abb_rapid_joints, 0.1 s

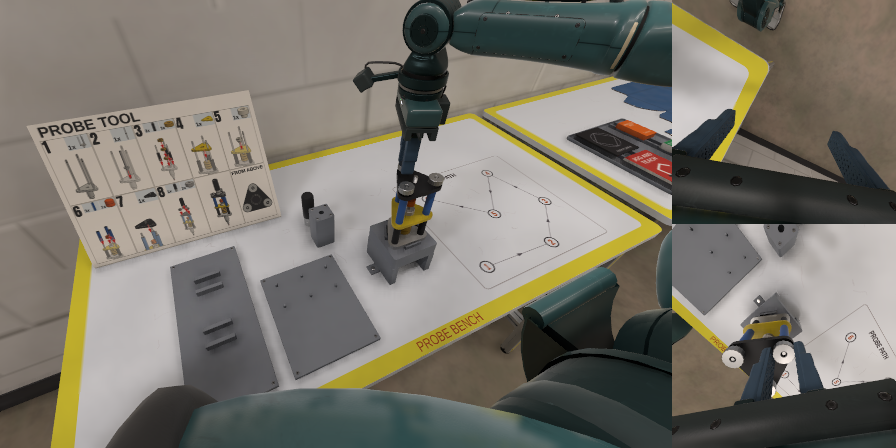R joints 114 62 -113 98 100 -87 150, 463 -347 1042, 0 0 -100, 90 -45 0, 24. L joints 93 96 -99 136 -95 86 -123, 278 361 967, 0 0 -100, -29 96 0, 110. Torso joints 427. Base. Head -26 46. Camera 102 -35 1357, 63 -30 -72, -43 -90 0
T_ROB_R: MoveAbsJ [114.1,62.0,-112.9,97.9,100.5,-87.1,149.8], vmax, fine, tool0;
T_ROB_R: g_MoveTo 24.3;
T_ROB_L: MoveAbsJ [92.8,96.2,-99.1,136.1,-94.6,85.7,-123.0], vmax, fine, tool0;
T_ROB_L: g_MoveTo 110.0;
Set_torso [427.4];
Set_base [0.0,0.0,0.0];
Set_head [-25.8,45.7];

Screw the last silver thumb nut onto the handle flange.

T_ROB_R: MoveAbsJ [114.0,62.0,-112.7,97.8,100.4,-87.3,159.8], vmax, fine, tool0;
T_ROB_R: g_MoveTo 0.1;
T_ROB_L: MoveAbsJ [92.9,96.2,-99.1,136.2,-94.5,85.7,-123.0], vmax, fine, tool0;
